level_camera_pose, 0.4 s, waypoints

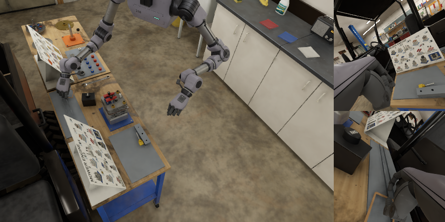R -579 1239 1056, -12 99 -6, -4 -6 -100, 6, tips 15 31 108, 22 62 109, 5 43 74, -11 40 66, -27 38 59. L 105 1011 776, -28 94 -22, 52 34 78, 0, tips 21 -44 80, 20 -47 125, 5 -44 74, -11 -40 66, -27 -37 60. Base. Camera 1256, 7 78 62, 100 -9 0
R355810514488599494496494400006t500500500i500500500m500500500r500500500l500500500 L526753444472594478552534578000t500500500i500500500m500500500r500500500l500500500 B500500500

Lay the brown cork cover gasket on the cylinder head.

R354814514488599494496494400007m500500499r500499500l500499500 Lt500499500
